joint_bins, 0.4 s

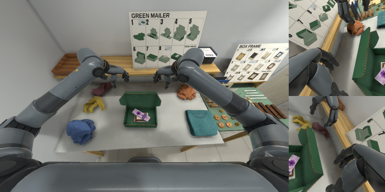R joints 32 52 -31 128 57 -77 18, 521 -100 307, 0 -1 -100, 71 70 -1, 55, tips 17 11 124, 27 82 125, 6 82 125, -16 82 121. L joints 30 54 -26 123 64 -75 7, 541 144 294, -2 2 -100, -69 73 2, 67, tips 16 -5 124, 27 -88 125, 6 -88 125, -16 -88 121. Torso joints 768. Base. Head 0 53. Camera 125 0 715, 60 0 -80, 0 -100 0

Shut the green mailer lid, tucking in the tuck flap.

145 115 116 101 135 131 108 180 128 125 128 128 133 127 128 133 128 127 133 128 129 127 127 126 129 128 126 179 128 128 128 128 128 128 128 128 128 128 128 128 128 128 128 128 128 128
